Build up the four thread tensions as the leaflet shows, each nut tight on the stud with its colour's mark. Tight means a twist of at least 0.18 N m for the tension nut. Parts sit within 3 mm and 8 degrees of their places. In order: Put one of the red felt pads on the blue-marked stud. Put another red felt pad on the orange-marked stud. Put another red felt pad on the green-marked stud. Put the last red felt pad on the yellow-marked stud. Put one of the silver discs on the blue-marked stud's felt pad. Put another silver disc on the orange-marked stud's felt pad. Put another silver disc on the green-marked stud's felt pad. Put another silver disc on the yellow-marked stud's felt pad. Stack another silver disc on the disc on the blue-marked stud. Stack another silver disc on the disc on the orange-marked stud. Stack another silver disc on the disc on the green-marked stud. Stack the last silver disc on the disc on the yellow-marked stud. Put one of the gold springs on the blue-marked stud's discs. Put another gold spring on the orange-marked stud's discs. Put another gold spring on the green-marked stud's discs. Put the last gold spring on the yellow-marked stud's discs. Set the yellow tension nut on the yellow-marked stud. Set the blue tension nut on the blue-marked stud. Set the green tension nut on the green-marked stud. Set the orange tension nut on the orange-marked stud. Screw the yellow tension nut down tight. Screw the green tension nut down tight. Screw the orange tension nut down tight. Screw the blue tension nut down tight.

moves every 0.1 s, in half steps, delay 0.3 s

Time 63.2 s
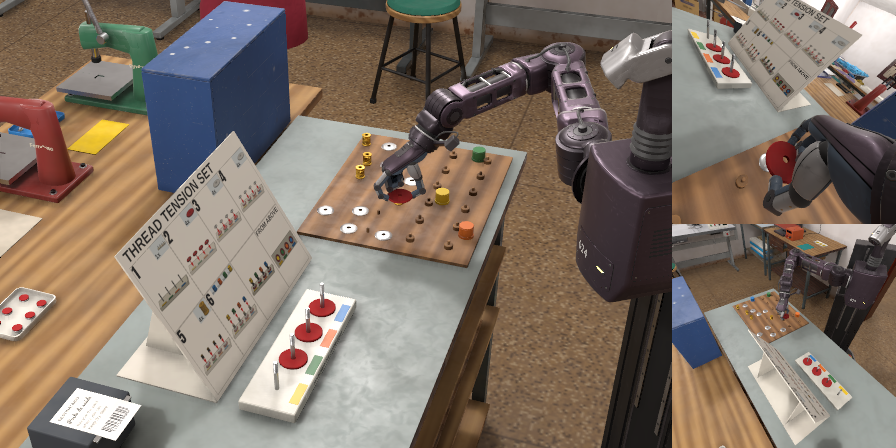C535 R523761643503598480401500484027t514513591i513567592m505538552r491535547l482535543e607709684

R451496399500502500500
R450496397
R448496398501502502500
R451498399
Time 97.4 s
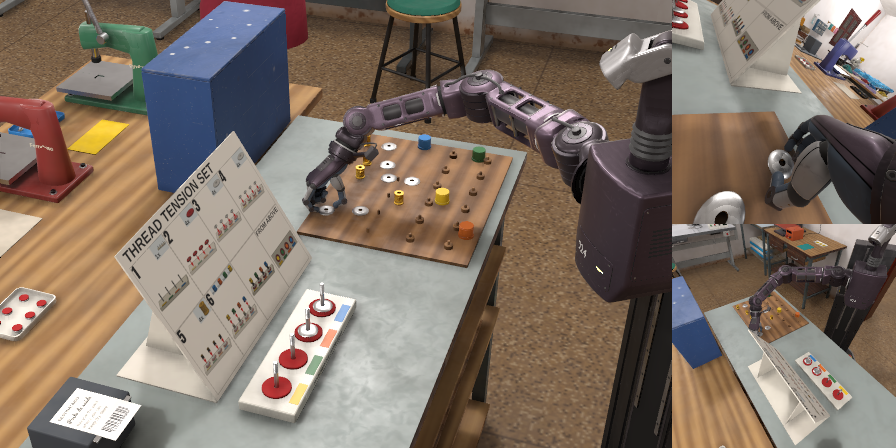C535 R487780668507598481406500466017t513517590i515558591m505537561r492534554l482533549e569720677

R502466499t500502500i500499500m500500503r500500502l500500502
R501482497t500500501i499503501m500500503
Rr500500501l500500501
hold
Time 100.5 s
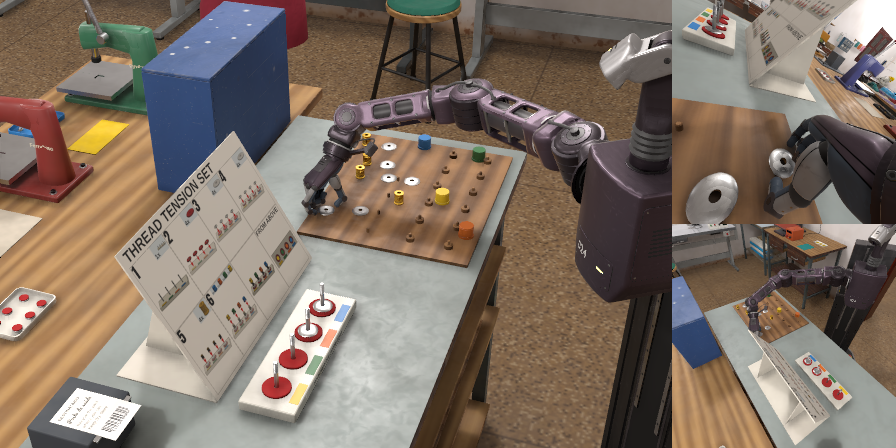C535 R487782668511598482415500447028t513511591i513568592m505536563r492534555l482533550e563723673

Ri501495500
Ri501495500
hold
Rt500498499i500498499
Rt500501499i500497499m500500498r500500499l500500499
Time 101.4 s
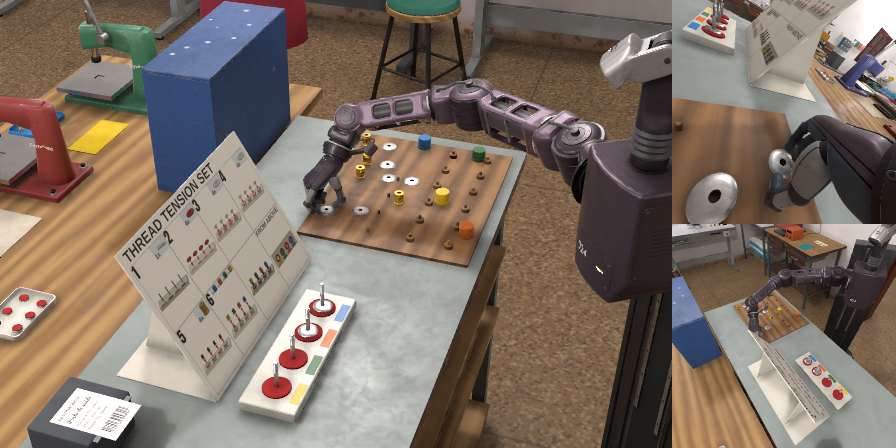C535 R487782668511598482415500447020t514516590i514560591m505536562r492534555l482533550e563723673

R501460497t500506499r500500498
R501460497m500500497r500500498l501501498
R501474497t501506498r500500498
Rm500500497r500500498l500500498
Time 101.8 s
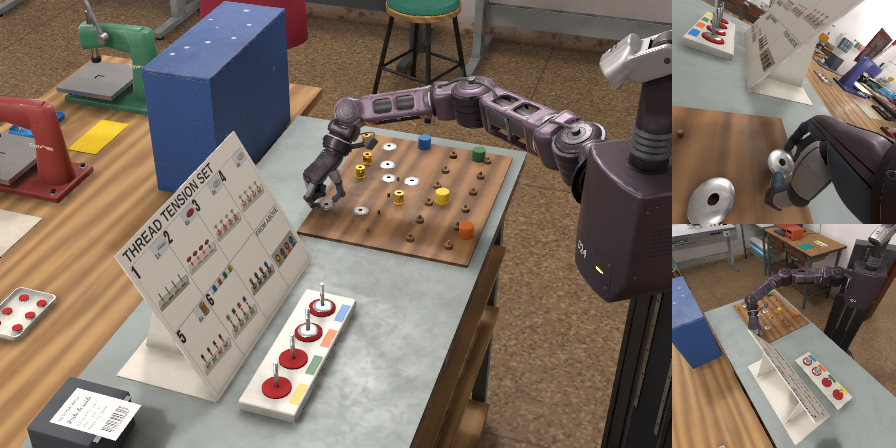C535 R487777668511598482415500447019t514517591i514560592m505536559r492534552l482533547e564722674

hold
Rm500500498r500501498l500500498
R502494495
R507476486502502499500
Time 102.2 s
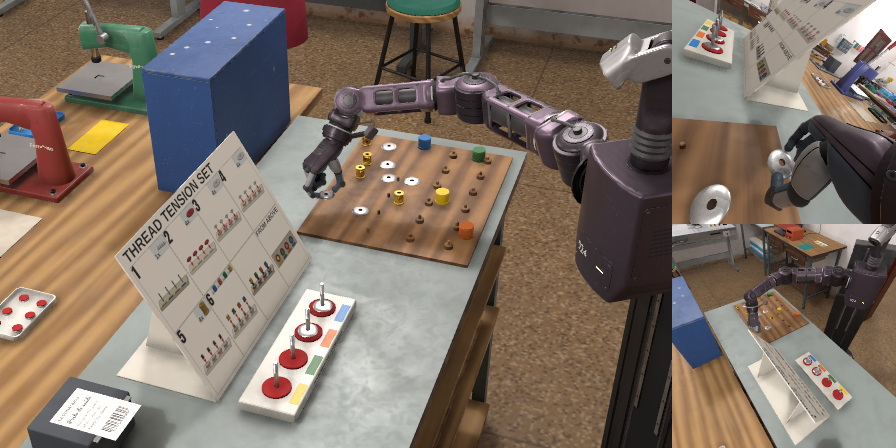C535 R487772668511598482415500447019t514517591i514560592m505536556r492534550l483534545e565720675

R510456472502504499500t500506498m500501499r499501499l500501499
R520452442500506500500i501492497
R526456414498510501500t500508497i502491497
R529468396500514500500t500509497i502490496r500501499
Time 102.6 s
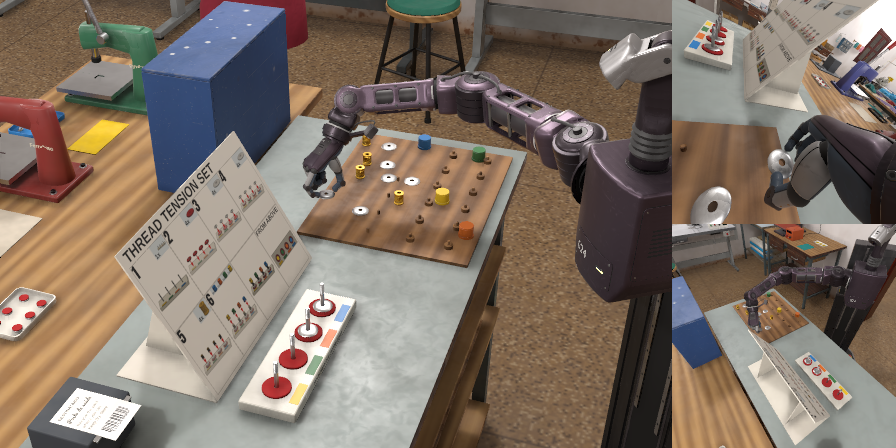C535 R488770667511598482415500447019t514517591i514560592m506536554r492535548l482534543e566719675

R526480388500516500500t500511496i502488495
R521488386498516501500t501512496i502487495
R517492386498516501500t501513495i502486494
R510494386497518499500
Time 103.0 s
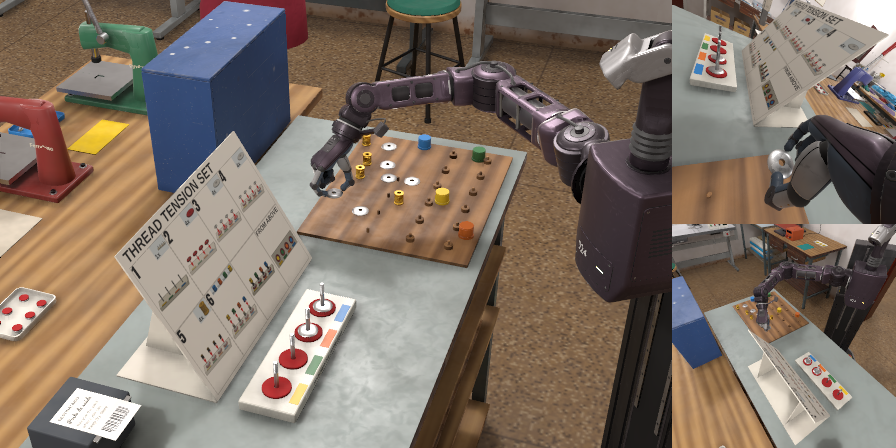C535 R493761648509598483411501455019t513517591i514560592m505537553r491536547l482535543e574715679

R505494384497520499500
R501494383498520501500t501513495e442504474
R495494386500520500500e431502463
R489494386500520500500e422506451
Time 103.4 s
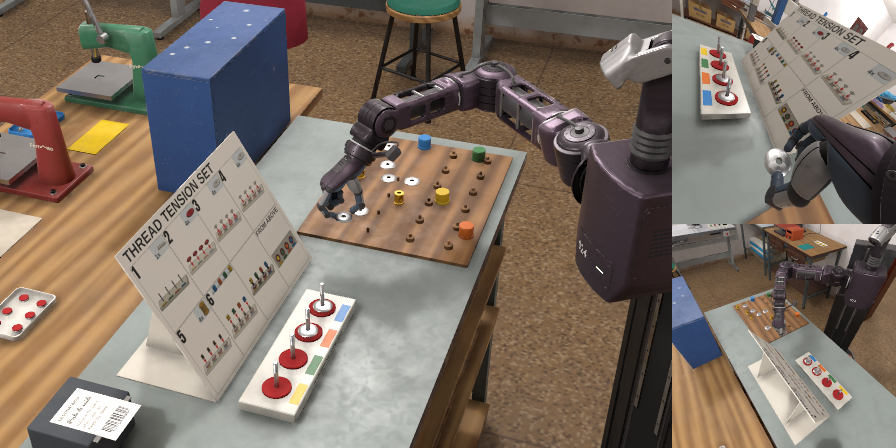C535 R496760627507598481406500465018t514517591i514559592m505537553r492536547l482535542e572716678

R485496387499520498500e418510440
R479496388498520501500e414504427
R472494388498520501500e416504415
R467494392500518500500
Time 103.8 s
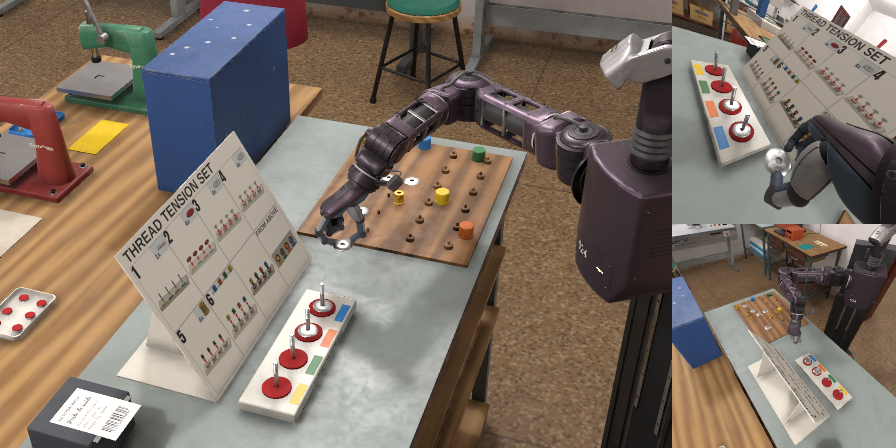C535 R494759603504598480402500479018t514517591i514559592m505537553r492536547l482535542e557717670

R464496394500518500500e431496403
R459498393500516500500e436474394
R454500398501516502500
R454504406501514502500
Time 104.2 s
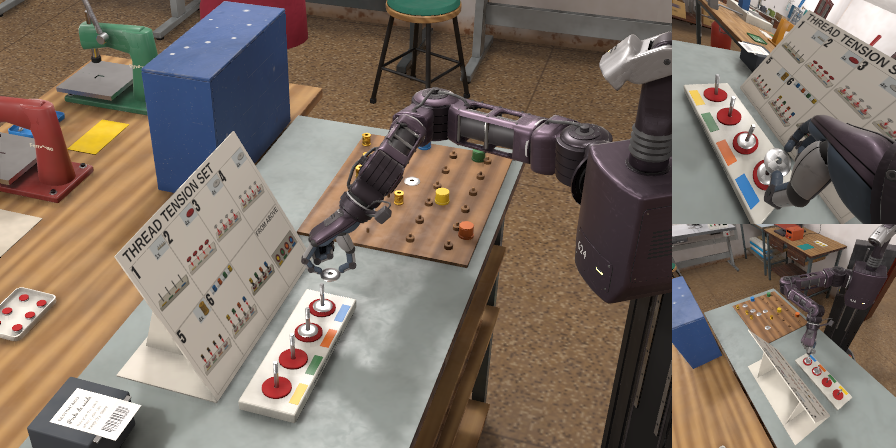C535 R488758579502598479400500493018t515517591i514559592m505537553r492536547l482535542e539718652

R456510418499512503500
R466516442499508503500
R479522463500506500500
R491516482
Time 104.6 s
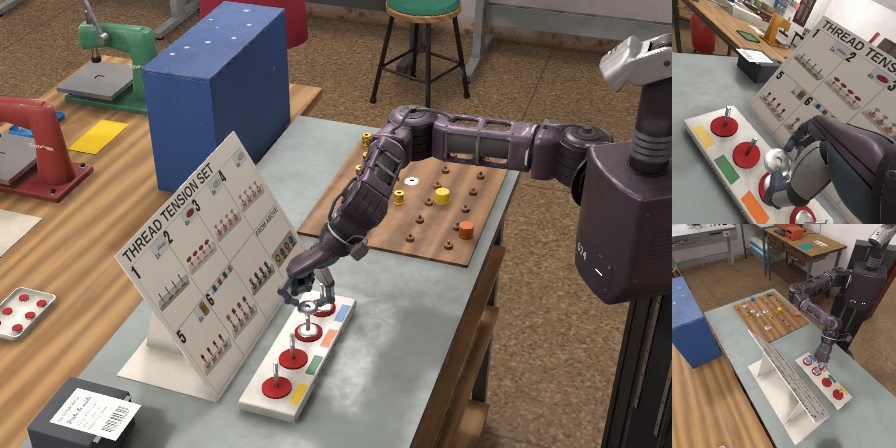C535 R479758558500598480400501504018t515517591i514559592m505537553r492536547l482535542e528716629

Rt499511496i502488495
R502498499499500503500t498507497i501492497e499466503
Rt498505498i501494498e501466502
Rt499506497i501493497
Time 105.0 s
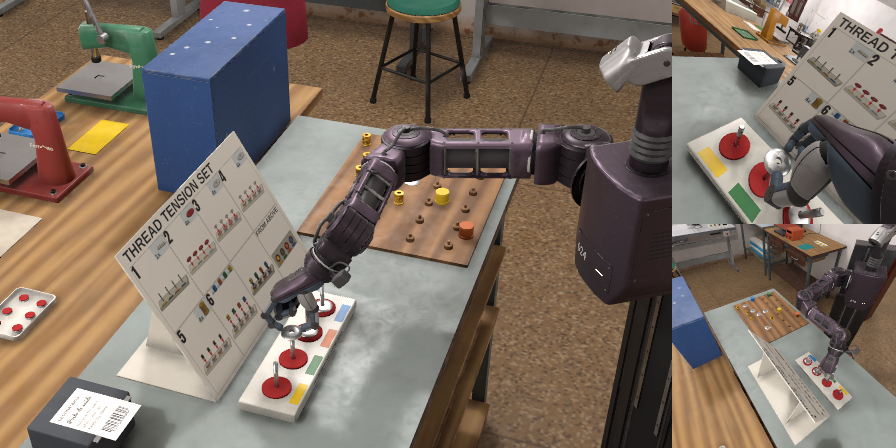C535 R473762549499598480400501509018t515517591i514559592m505537553r492536547l482535542e525718618

Rt499505498
Rt500505498
hold
R503498501
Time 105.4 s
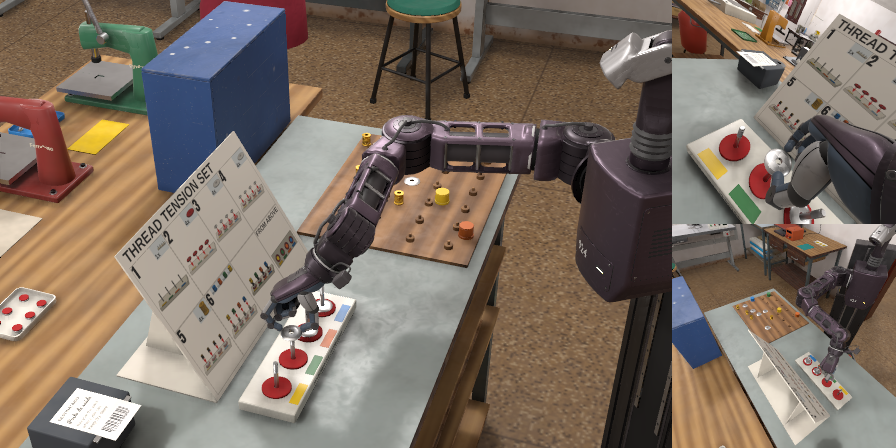C535 R473762549498598479400500509018t513518591i514559592m505537553r492536547l482535542e525714618

hold
hold
R502498499
hold
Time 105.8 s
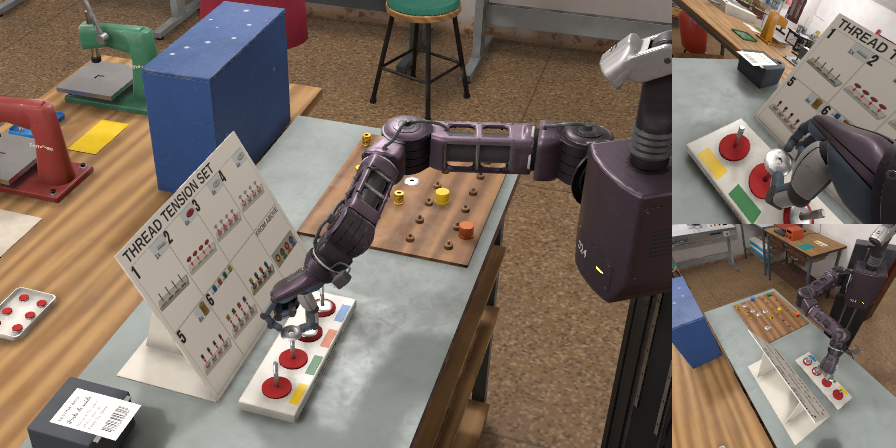C535 R473762549498598479400500509018t513518591i514559592m505537553r492536547l482535542e525714619

hold
R503498501
R504500505
R503502503
R504506500
R504508499
R502510499
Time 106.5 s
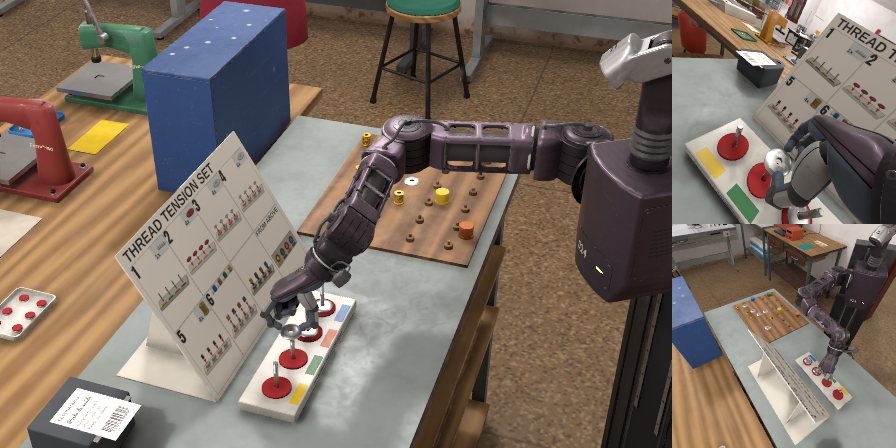C535 R473762550498598479400500509018t513518591i514559592m505537553r492536547l482535542e525714619

hold
hold
hold
R504526499
